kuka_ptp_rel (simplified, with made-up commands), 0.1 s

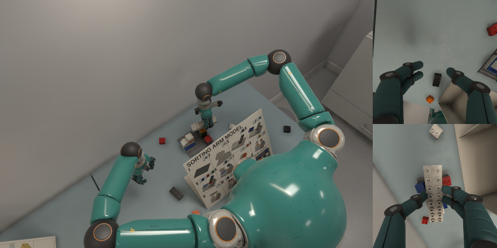R joints 118 45 -95 96 -73 74 87, 474 -48 953, 0 0 -100, -96 27 0, 25, tips 0 -22 145, 12 20 146, -12 21 146. L joints 122 87 -111 114 -75 71 -25, 433 315 953, 0 0 -100, 34 -94 0, 46, tips 0 32 146, 12 -31 147, -12 -31 147. Torso joints 451. Base. Camera 4 304 1932, 46 -24 -86, -59 -80 -9

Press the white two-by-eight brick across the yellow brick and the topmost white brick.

R: PTP_REL {A1 -0.13, A2 -2.38, A3 0.53, A4 -2.40, A5 -0.12, A6 0.55, A7 -3.33}
R: GRIP(10.4)
L: PTP_REL {A1 0.03, A2 0.03, A3 0.00, A4 0.07, A5 -0.02, A6 0.01, A7 0.05}
L: GRIP(45.2)
